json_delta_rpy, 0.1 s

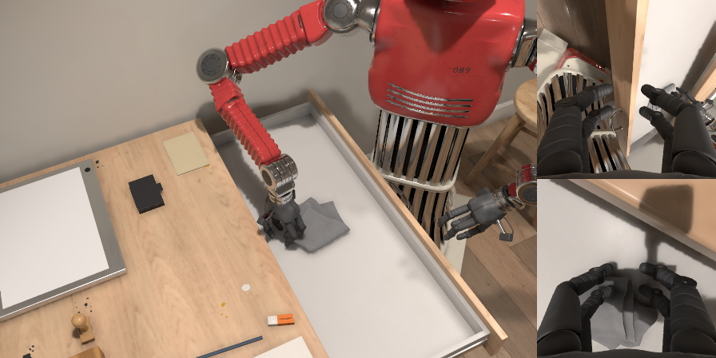R 424 -285 548, 10 7 -99, -29 -95 -9, 36, tips 19 -26 146, 18 26 146, -18 26 147, -18 -26 147. L 327 137 637, 15 -56 -81, 60 -60 53, 39, tips 19 27 146, 18 -27 146, -18 -28 146, -18 28 146. Camera 1215 30 1793, -59 -26 -76, -35 93 -4

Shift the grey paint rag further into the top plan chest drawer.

{"right": {"position": {"x": -0.3, "y": 0.3, "z": -0.5}, "grip": 0.29}}
